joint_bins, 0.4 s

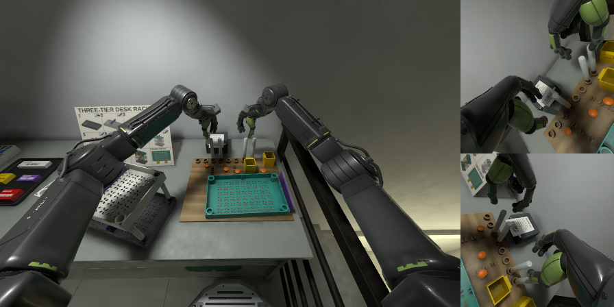R joints 75 14 -52 59 59 -72 -1, 667 -69 198, 0 0 -100, 82 57 0, 35, tips 15 22 124, 24 72 125, 6 72 125, -10 40 66, -22 39 59. L joints 80 21 -66 65 61 -68 18, 664 90 196, -1 0 -100, -92 39 1, 36, tips 15 -21 124, 24 -72 126, 6 -72 125, -10 -40 66, -21 -39 60. Torso joints 380. Base. Head 0 43. Camera 109 0 594, 73 0 -68, 0 -100 0

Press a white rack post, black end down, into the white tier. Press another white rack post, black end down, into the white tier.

127 127 128 125 128 130 126 93 128 128 128 128 128 128 128 128 128 128 128 128 128 128 128 126 128 127 128 125 130 130 94 128 128 128 128 128 128 128 128 128 128 128 128 128 128 128 128 128 128 128 128 128
